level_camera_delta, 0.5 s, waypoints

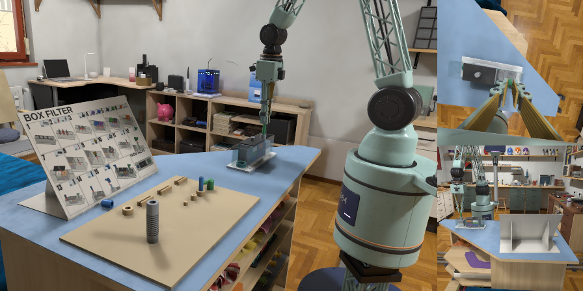R 215 293 1412, 0 100 2, 47 -2 88, 12. Base. Camera 465, 2 29 96, 100 -6 0

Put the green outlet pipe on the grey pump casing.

R500510500498500500488 B500500500
